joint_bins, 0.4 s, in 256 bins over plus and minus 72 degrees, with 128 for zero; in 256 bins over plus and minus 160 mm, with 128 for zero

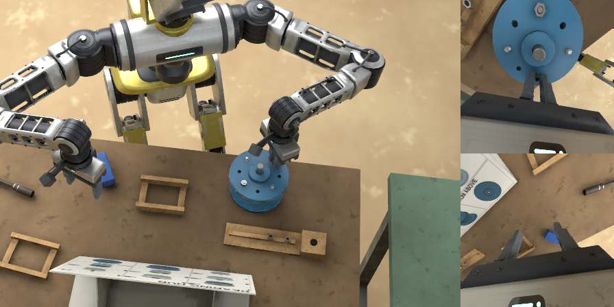R joints 88 67 -64 117 -79 112 -83, 362 -294 962, 0 0 -100, -72 -70 0, 65. L joints 86 50 -76 120 94 -101 -9, 371 181 897, -1 0 -100, -98 -19 1, 12. Torso joints 304. Base. Camera 1249 -288 2466, -50 20 -84, 28 96 6

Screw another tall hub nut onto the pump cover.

128 128 128 128 128 128 128 150 128 128 128 128 128 127 42 0 127 128 128 128
